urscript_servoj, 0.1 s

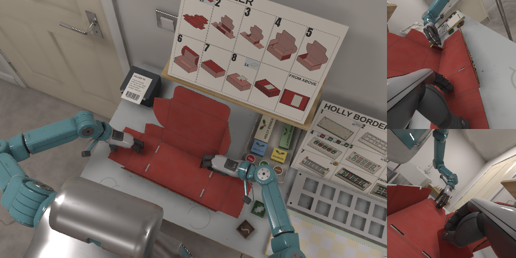R joints 43 40 -56 87 122 -53 -82, 433 -76 921, 0 53 -85, -1 85 53, 5, tips 15 37 124, 21 57 125, 5 57 126. L joints 22 59 -39 116 73 -53 -31, 374 223 877, 1 0 -100, -41 91 0, 71, tips 16 -4 125, 21 -90 125, 4 -90 125. Torso joints 361. Base. Camera 23 -215 2281, 35 17 -92, 44 -90 0
servoj([0.7590, 0.6967, -0.9838, 1.5150, 2.1235, -0.9330, -1.4285]) # right
rq_move(242) # right
set_thumb([0.015, 0.037, 0.124]) # right
set_index([0.021, 0.057, 0.125]) # right
set_middle([0.005, 0.057, 0.126]) # right
servoj([0.3763, 1.0340, -0.6821, 2.0159, 1.2729, -0.9285, -0.5421]) # left
rq_move(66) # left
set_thumb([0.016, -0.004, 0.125]) # left
set_index([0.021, -0.090, 0.125]) # left
set_middle([0.004, -0.090, 0.125]) # left
set_torso([0.361])
set_base([0.000, 0.000, 0.0000])

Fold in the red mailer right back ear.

servoj([0.7649, 0.6876, -0.9877, 1.5079, 2.1176, -0.9316, -1.4234]) # right
set_middle([0.004, 0.058, 0.126]) # right
servoj([0.3754, 1.0261, -0.6924, 2.0005, 1.2665, -0.9354, -0.5483]) # left
rq_move(64) # left
set_thumb([0.015, -0.003, 0.125]) # left
set_middle([0.004, -0.090, 0.126]) # left
set_base([0.000, 0.000, -0.0001])
